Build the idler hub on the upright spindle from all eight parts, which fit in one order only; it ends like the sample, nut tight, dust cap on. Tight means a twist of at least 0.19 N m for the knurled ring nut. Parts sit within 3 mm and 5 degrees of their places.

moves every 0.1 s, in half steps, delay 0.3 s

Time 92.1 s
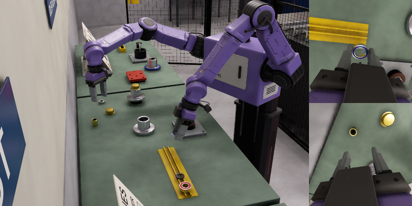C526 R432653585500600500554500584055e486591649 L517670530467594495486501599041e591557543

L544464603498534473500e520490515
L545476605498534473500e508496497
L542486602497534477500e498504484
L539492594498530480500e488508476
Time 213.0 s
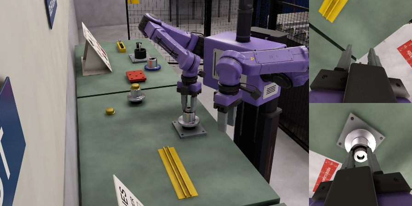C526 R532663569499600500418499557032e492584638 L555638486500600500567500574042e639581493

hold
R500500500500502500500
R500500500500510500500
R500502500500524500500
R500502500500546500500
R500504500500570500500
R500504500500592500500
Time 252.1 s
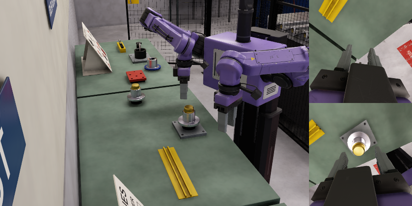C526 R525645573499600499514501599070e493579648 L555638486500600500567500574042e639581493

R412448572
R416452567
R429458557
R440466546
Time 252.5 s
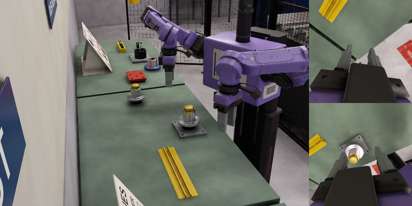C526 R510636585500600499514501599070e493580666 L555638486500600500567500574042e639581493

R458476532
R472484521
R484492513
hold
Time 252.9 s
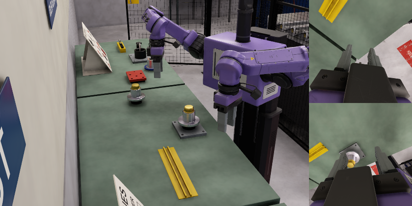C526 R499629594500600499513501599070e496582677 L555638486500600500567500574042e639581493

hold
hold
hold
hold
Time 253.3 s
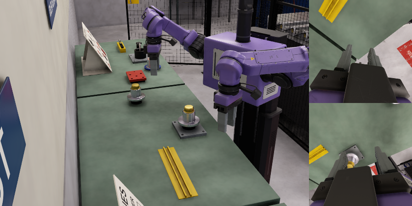C526 R496627596500600500514500599070e496582680 L555638486500600500567500574042e639581493

hold
hold
hold
hold
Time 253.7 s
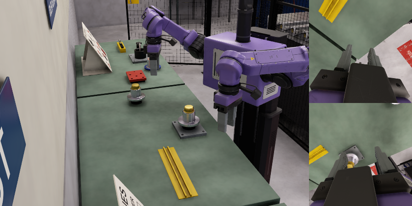C526 R496628596499600500514500599070e496582680 L555638486500600500567500574042e639581493

hold
hold
hold
hold
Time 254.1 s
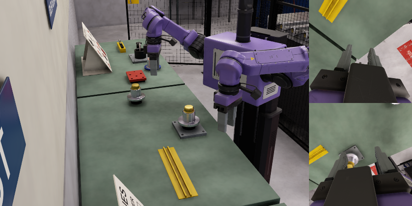C526 R496628596499600500514500599070e496582680 L555638486500600500567500574042e639581493

done
